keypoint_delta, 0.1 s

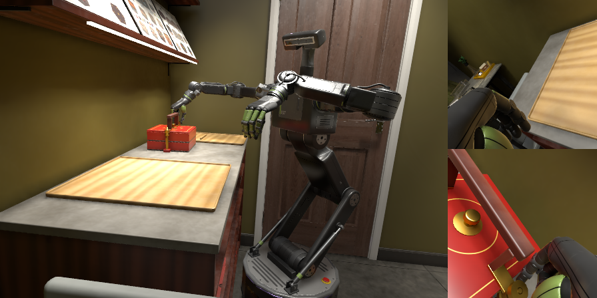R -257 209 1634, 0 100 0, -93 0 -37, 11, tips 16 28 124, 16 63 126, 7 45 63, -10 42 56, -22 41 51. L 96 147 903, -16 98 -14, 74 21 64, 24, tips 15 -27 124, 21 -66 125, 4 -67 126, -12 -66 122, -27 -69 109. Base. Camera 1196, 1 22 98, 100 -4 0

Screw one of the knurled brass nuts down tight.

R500500500504500502496500498t500498500i500503500m500500500r500499500l500500500 L500500500503501503497499497t500500500i500500500m500500500r500500500l500500500 B500500500
